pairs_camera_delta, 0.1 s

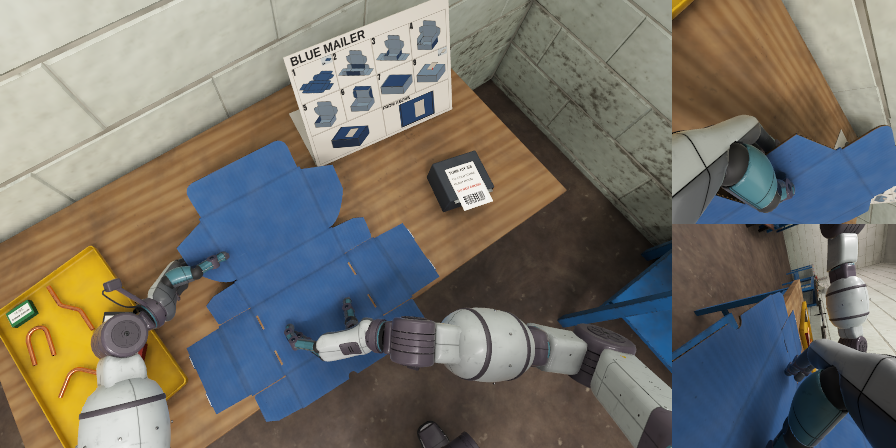R -34 220 935, -39 -32 87, -86 46 -21, 119, tips 21 -14 152, 29 128 154, 6 130 155. L -259 74 906, 88 -42 23, 35 23 -91, 0, tips 23 -48 153, 32 -65 153, 6 -67 153. Base. Camera 978, 0 -33 -94

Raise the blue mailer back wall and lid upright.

R: position x=-7 y=+2 z=+6 rotation rx=+0.5 ry=+0.2 rz=+0.6 thumb thumb_x=+0 thumb_y=+1 thumb_z=+0 index index_x=+0 index_y=+1 index_z=+0 middle middle_x=+0 middle_y=+0 middle_z=+0 | L: position x=+0 y=+0 z=+0 rotation rx=+0.2 ry=-0.1 rz=+0.0 thumb thumb_x=-1 thumb_y=+1 thumb_z=+0 index index_x=-2 index_y=-1 index_z=+0 middle middle_x=+0 middle_y=-1 middle_z=+1 | base forward=+0 left=+0 turn_left=+0.0
